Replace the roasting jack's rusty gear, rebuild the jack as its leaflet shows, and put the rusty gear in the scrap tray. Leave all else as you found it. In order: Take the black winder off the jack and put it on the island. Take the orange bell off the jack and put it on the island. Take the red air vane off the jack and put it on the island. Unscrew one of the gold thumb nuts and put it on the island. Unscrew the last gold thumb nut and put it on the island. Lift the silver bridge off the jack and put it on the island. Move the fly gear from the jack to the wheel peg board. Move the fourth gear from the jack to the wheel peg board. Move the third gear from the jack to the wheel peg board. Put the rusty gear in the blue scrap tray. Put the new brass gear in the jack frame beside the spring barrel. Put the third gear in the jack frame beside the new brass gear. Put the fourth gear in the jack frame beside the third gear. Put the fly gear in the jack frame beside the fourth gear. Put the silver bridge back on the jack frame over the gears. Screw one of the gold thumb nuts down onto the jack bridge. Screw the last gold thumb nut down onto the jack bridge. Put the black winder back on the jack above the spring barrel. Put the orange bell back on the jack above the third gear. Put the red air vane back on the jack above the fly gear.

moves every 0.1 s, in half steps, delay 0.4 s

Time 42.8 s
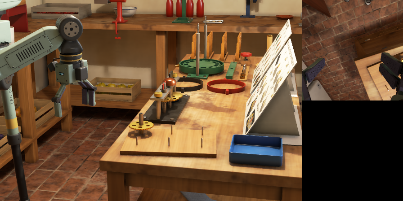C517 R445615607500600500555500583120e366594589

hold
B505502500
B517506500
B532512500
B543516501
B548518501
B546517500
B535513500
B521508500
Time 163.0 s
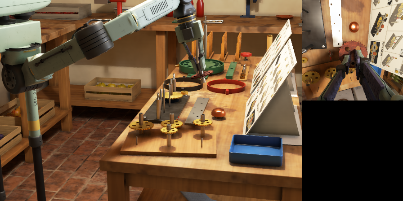C517 R544599672528595490593470479013e459567624

R540526403493502486500
R540526405495502486500
R540528403495500486500
R538532403495500486500
R538536407495500484500
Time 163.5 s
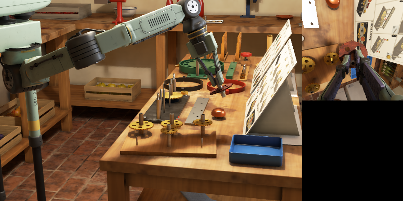C517 R555605646540591486589458481013e454573614

R540538413495500484500
R544544415493500486500
R541546431495500486500
R537544455495500488500
R526532476497500492500
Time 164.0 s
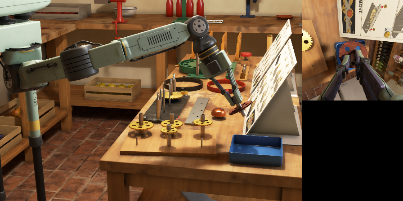C517 R566614621550584482583447482013e450581607

hold
R502500502
hold
hold
R492518503
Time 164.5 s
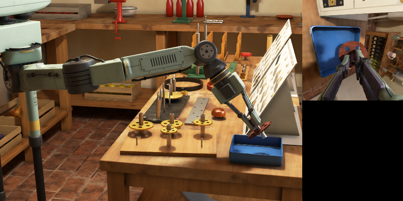C517 R576625604558578479577438485013e452589605

R484538505
R486548503
R496542502
R500534500
R498524500
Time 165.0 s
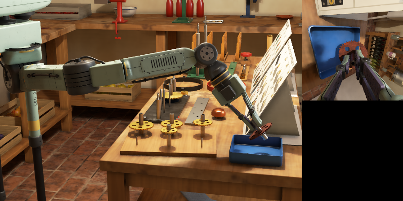C517 R576627605559578479577438484013e451590605

R498512500
hold
hold
R500502500500500500516
hold
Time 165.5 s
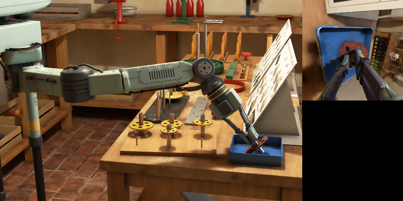C517 R574637605559578479577438484013e449595602

hold
hold
hold
hold
R490488503
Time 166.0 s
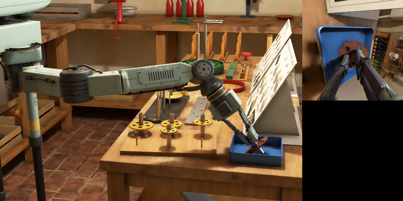C517 R574638605559578479576437485018e449595602

R473464510e483484487
R453444519500500504500e469472482
R435438524503500512500
R422444533507500520500
R412454540510500523500
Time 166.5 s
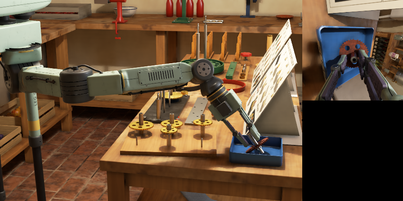C517 R574637605559578479577438485029e448595602

R407466544510500525500
R403474547510500525500
R399480549510500525500
R397484549510500527500
R399488549510500527500
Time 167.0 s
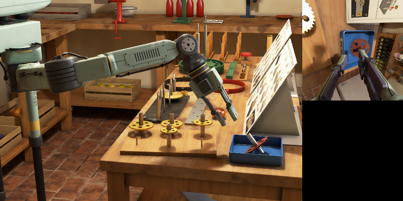C517 R556623613550584482583447483029e439585597

R401494549510500525500
R401498549510500525500
R399500549510500525500
R397506551510500527500e479500491
R399512551510500527500
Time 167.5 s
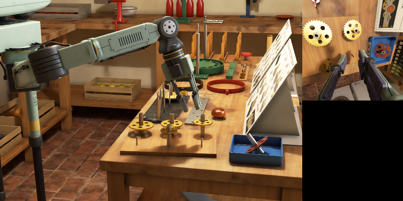C517 R529617626531594489592467479029e430577595

R413520544510500523500
R434526533507500520500
R461524519505500514500
R483514509
R494504502502500504500
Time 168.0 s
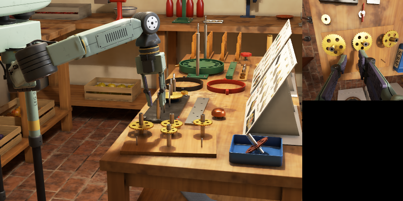C517 R502618639510599496597489478029e423576592

hold
hold
hold
R500528502
R500552502
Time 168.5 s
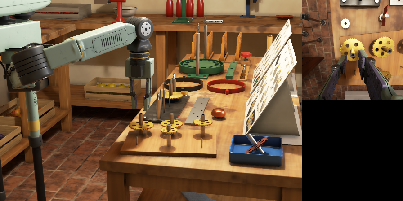C517 R493622643500600500597500477029e421577591

R500554502
R500536500
R500520500
R500506500
hold
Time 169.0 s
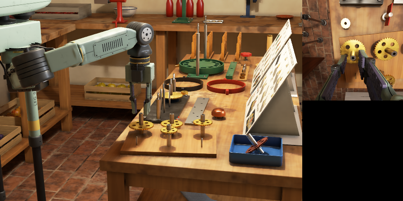C517 R493628644500600500597500477029e421580590

R500500500500500500472
hold
hold
hold
hold
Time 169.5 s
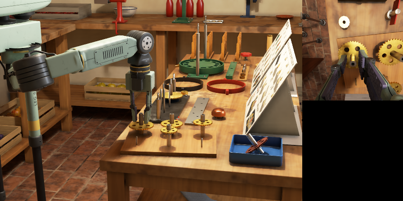C517 R493633644500600500597500477029e421582589

hold
hold
hold
hold
hold
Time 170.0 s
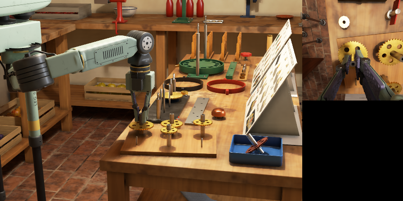C517 R493633644500600500597500477013e421582589

R500476500
R500454500
R500448500
R500454504
R506454524
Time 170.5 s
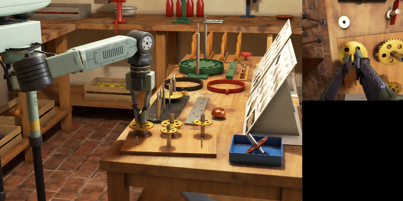C517 R493633644500600500597500477013e421582589

R513454551
R519458579
R525464597
R525468603
R527472604
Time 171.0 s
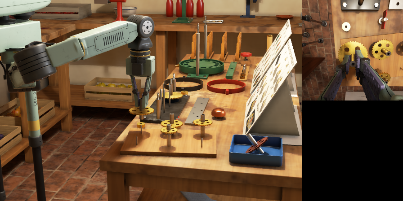C517 R493620647500600500597500477013e422576592

R527478604
R527480608
R527482608e579506569
R525484609e577514573
R527490606
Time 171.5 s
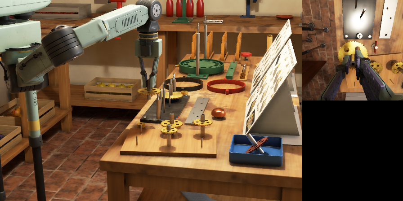C517 R500611673499600500597501477013e440567605

R527490608
R527494608
R525500605
R522512585
R516518557
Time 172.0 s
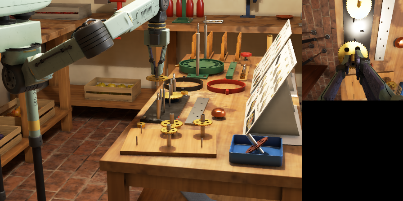C517 R507607702499600500597501477013e459566625

R508514530
hold
hold
hold
hold
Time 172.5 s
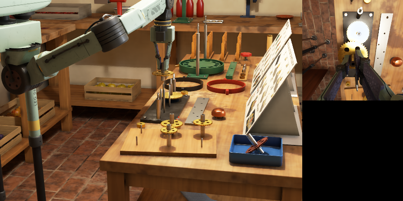C517 R513609724499600500597500477013e469565646

R500500500
hold
R500500500
R500500500
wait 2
R500508498
R502516498
R502518498
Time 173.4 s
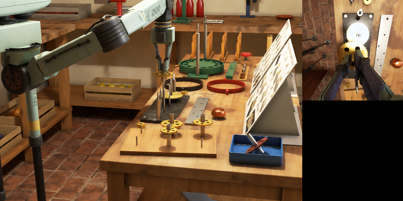C517 R513610725500600500597500477013e470566647

R500514500
hold
hold
hold
hold
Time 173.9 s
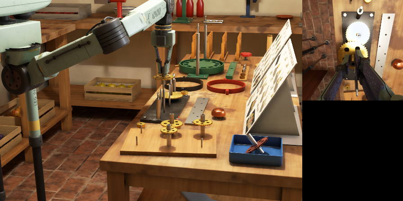C517 R513614724500600500597500477013e470567646

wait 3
R500520500
R500544500
R500560498
R500558500
R500550500
R500538500
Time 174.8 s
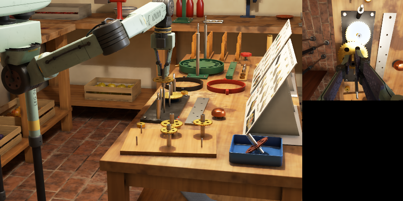C517 R513617724500600500597500477013e471568646

R500530500
R500522500
R500510500
hold
R500500500
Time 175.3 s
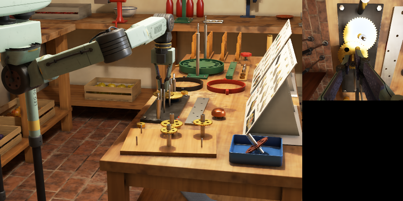C517 R513631724500600500597500477013e473574644

hold
R500502500500500500516
hold
hold
hold
R500494500
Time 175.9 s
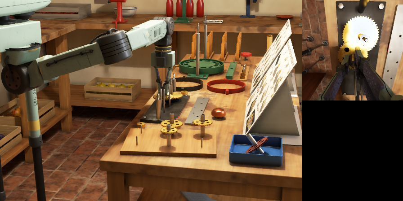C517 R513633724500600500597500477013e473576643

R500470500
R500442498
R499422490
R503414478
R503426450
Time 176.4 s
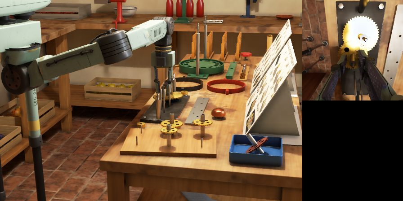C517 R513632724500600500597500477029e473576643

R505446422
R506468403
R505480397
R505492397
R505498395
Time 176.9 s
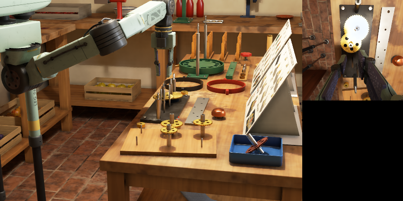C517 R513613717500600500597500477029e469568641

R505504395
R507508395
R507514395
R505516395
R505520395
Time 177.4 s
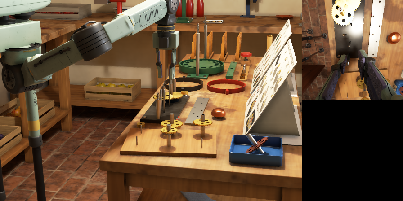C517 R515609689500600501597500477029e458567623

R505524399
R505530399
R506534405
R505538424
R503536450
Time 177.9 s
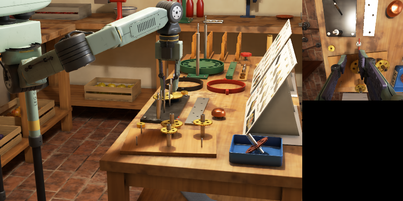C517 R516613660500600501597500477029e448572608

R501522478
R500508494
R500500500
hold
R500504500
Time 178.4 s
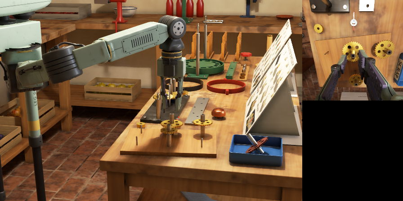C517 R518622641500600501597501477029e440579599

R500524502
R500546502
R500548500
R500538498
R500520500
hold
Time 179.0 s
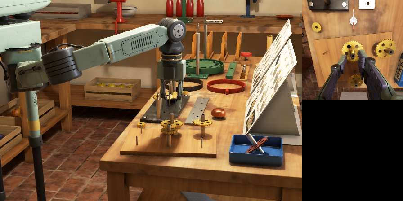C517 R518625641500600500597500477029e439580599

hold
R500500500500500500472
hold
hold
hold
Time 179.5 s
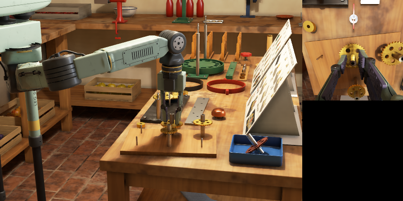C517 R518633641500600500597500477029e439584598

hold
hold
hold
hold
hold
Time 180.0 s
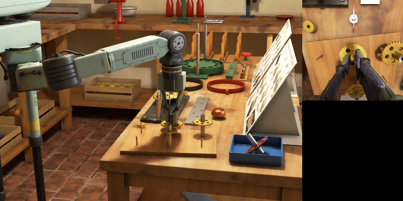C517 R518633641500600500597500477013e439584598

hold
R500476500
R500454500
R500448500
R500450504
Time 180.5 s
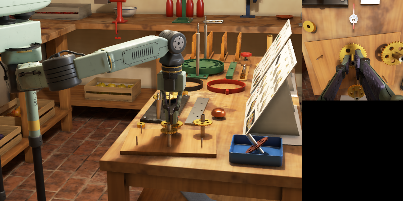C517 R518633641500600500597500477012e439584598

R500452526
R500452554
R502454582
R503460598
R501466608
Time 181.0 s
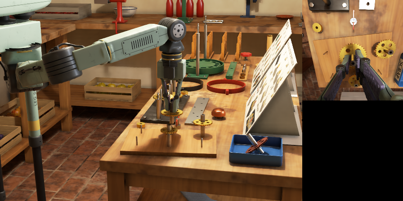C517 R518622641500600500597500477012e439579599

R502470612
R502474612
R501476608
R501480610
R500482614
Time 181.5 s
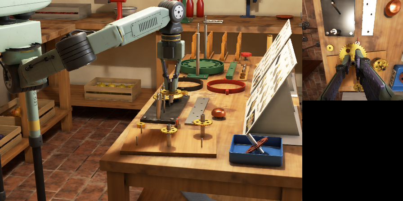C517 R518611666500600500597500477012e448572609

R501488610
R501494608
R500506586
R500516564
R500512532
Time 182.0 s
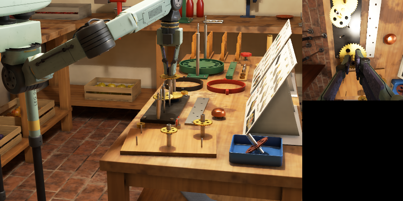C517 R518606696499600500597501477012e460566627

R501504510
hold
R500500498
hold
R500508498
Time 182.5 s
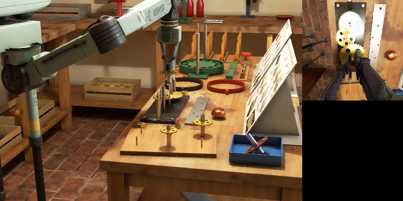C517 R518608714500600500597500477012e468566641

R500516498
R502520500
R502516500
R500508500
hold
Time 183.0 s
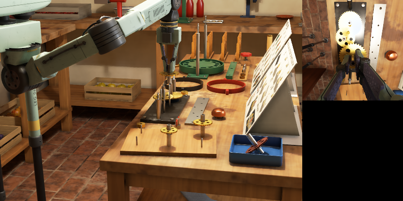C517 R518609713500600500597500477012e468566640

hold
R500524500
R500550500
R500564500
R500562500
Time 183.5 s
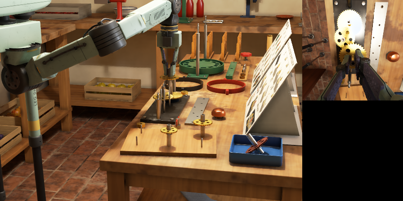C517 R518612713500600500597500477012e468568640

R500556500
R500548500
R500534500
R500524500
R498512500
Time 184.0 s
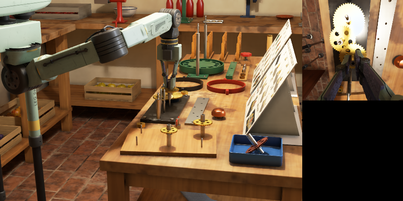C517 R518626713500600500597500477012e470573638

hold
hold
R500504500500500502516
hold
hold
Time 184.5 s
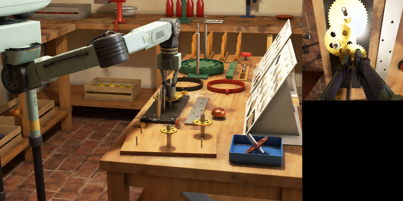C517 R518633713500600500597500477012e471577636

hold
hold
hold
R500494500
R500468500
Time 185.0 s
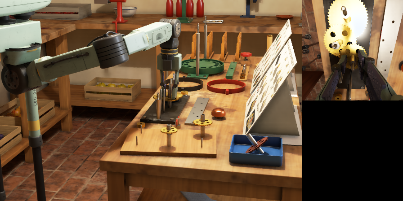C517 R518633713500600500597500477029e471577636

R500440498
R502426494
R505434484
R517450451
R527470418
R531484398
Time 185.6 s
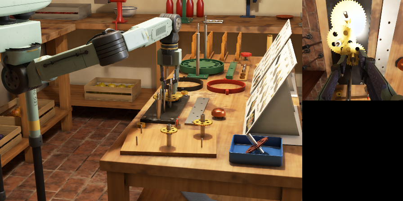C517 R518627713500600500597500477029e470574637

R533490394
R535496389
R535500391
R535504393
R533506394
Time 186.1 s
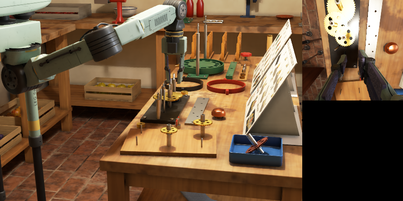C517 R523615698500600501597501477029e465570630

R533508394
R535510389
R535516391
R533522396
R525530420498500498500
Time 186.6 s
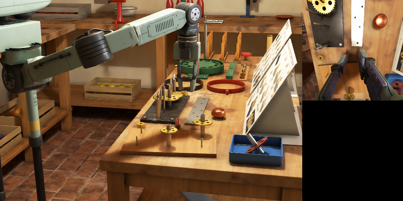C517 R532615668499600501597501477029e459573620

R516532445
R510520473
R503506492
hold
hold
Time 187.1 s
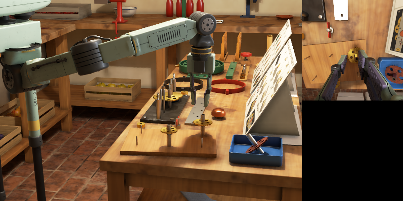C517 R541620641499600501597501477029e457578615

R500520502
R500540504
R500542504
R500532502
R500518500
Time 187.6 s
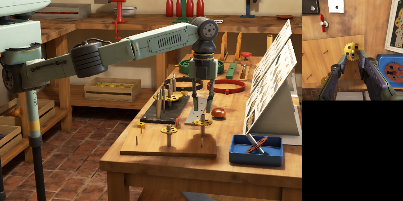C517 R542622637500600500597500477029e457579614

hold
hold
R500498500500500500472
hold
hold
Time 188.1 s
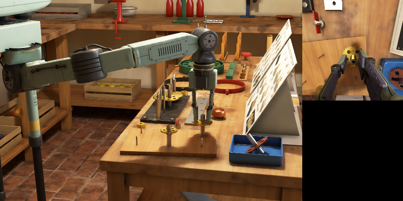C517 R542631638500600500597500477029e457583612

hold
hold
hold
hold
hold
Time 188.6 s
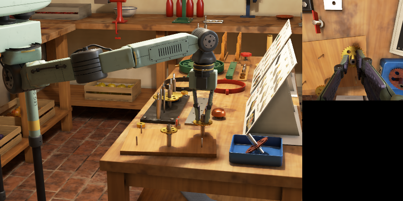C517 R542631638500600500597500477014e457583612

hold
hold
R500468500
R500434502
R495408508
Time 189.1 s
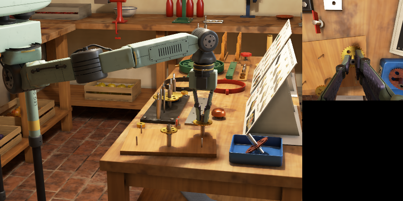C517 R542631638500600500597500477012e457583612

R491400519
R481408541
R470418566
R461440583
R456458591
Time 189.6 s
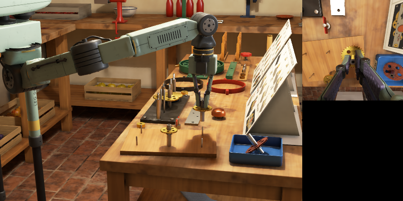C517 R542616639500600500597500477012e457577615

R454474597
R453484601
R451494604
R451502604
R451508604
